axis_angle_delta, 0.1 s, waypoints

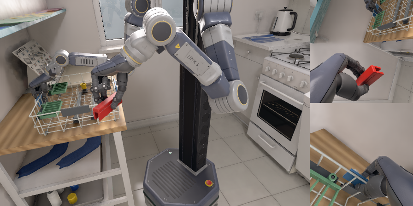R 592 -381 909, 16 -7 -99, 91 -38 17, 0, tips 14 40 125, 16 57 126, 7 44 65, -10 42 59, -22 40 53. L 478 190 1080, 35 8 -93, -48 87 -11, 15, tips 15 -31 124, 24 -60 126, 6 -61 125, -10 -43 56, -22 -41 51. Base. Camera 648 627 1328, -52 -69 -50, -78 62 -6

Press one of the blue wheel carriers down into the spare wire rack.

right position: 0.0 0.0 0.1; rotation: -0.10 -0.22 -0.97 0.9; thumb: 0.1 0.9 -0.3; index: 0.1 -0.9 -0.3; middle: 0.0 0.0 0.0; ring: 0.0 0.0 0.0; little: 0.0 0.0 0.0
left position: 0.0 0.0 0.0; rotation: 0.35 0.93 -0.11 0.7; gripper: 0.1; thumb: 0.3 -2.1 -0.7; index: -0.2 1.3 -0.5; middle: 0.1 0.7 -0.3; ring: 0.0 0.0 0.0; little: 0.1 0.0 0.0
base: 0.0 0.0 0.0
